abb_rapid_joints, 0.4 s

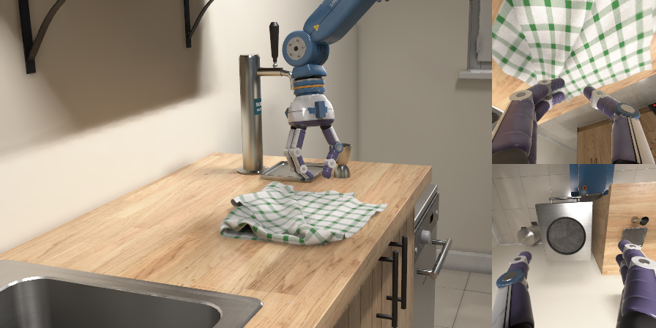R joints 165 1 84 -1 -79 -90, 532 -233 1334, 0 0 -100, 0 100 0, 126, tips 0 -75 146, 12 74 147, -12 74 147. L joints 139 43 94 -57 -53 61, 485 491 1013, -13 17 -98, -65 -76 -5, 28, tips 0 23 145, 12 -22 147, -12 -22 146. Torso joints 838. Camera 76 1709 1340, 40 -88 -23, -91 -41 -4
T_ROB_R: MoveAbsJ [164.5,1.3,84.4,-1.3,-79.1,-90.3], vmax, fine, tool0;
T_ROB_R: g_MoveTo 126.1;
T_ROB_R: Set_thumb [0.0,-74.9,145.6];
T_ROB_R: Set_index [11.5,73.6,146.7];
T_ROB_R: Set_middle [-11.5,73.6,146.7];
T_ROB_L: MoveAbsJ [138.6,43.1,93.7,-57.1,-53.5,61.1], vmax, fine, tool0;
T_ROB_L: g_MoveTo 27.5;
T_ROB_L: Set_thumb [0.0,22.8,145.3];
T_ROB_L: Set_index [11.5,-21.9,146.6];
T_ROB_L: Set_middle [-11.5,-21.7,146.4];
Set_torso [838.4];

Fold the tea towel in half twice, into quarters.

T_ROB_R: MoveAbsJ [164.5,1.3,84.4,-1.3,-79.2,-90.3], vmax, fine, tool0;
T_ROB_L: MoveAbsJ [136.6,33.5,98.0,-45.1,-41.7,31.4], vmax, fine, tool0;
T_ROB_L: g_MoveTo 28.2;
T_ROB_L: Set_thumb [0.0,23.2,145.4];
T_ROB_L: Set_index [11.5,-22.3,147.0];
T_ROB_L: Set_middle [-11.5,-22.0,146.7];
